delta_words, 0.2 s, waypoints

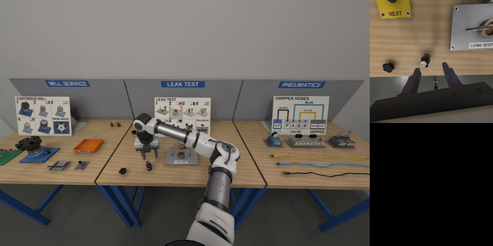R -186 524 444, -1 100 0, 98 1 17, 52. Base. Head 0 34. Camera 620, 0 57 82, 100 0 0

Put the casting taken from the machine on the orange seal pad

R left 21 up 4 near 3 ccw 2 B500500500
